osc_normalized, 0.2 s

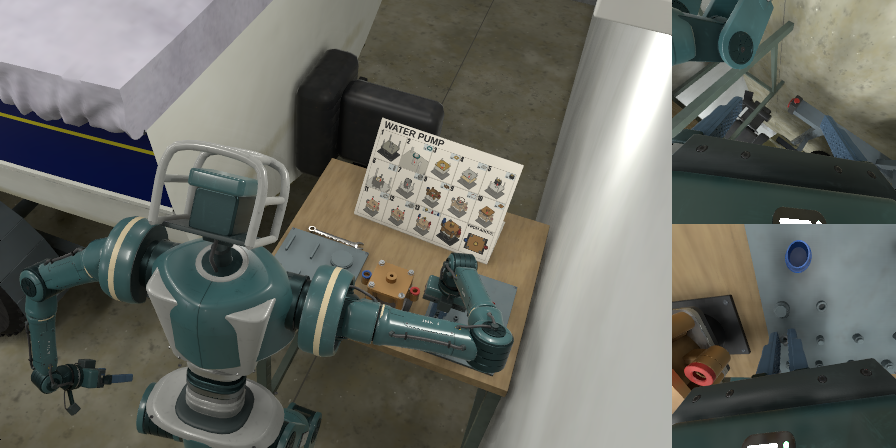R 355 -434 840, 0 12 -99, 0 -99 -12, 12. L 82 390 557, 61 -46 -64, 18 87 -46, 110. Base. Camera -761 -391 2283, 67 15 -72, 27 -96 6

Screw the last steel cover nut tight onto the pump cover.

[-0.001, 0.001, 0.009, 0.000, 0.000, 0.000, 0.87, 0.000, 0.000, 0.000, 0.000, 0.000, 0.000, -1.00, 0.000, 0.000, 0.000]
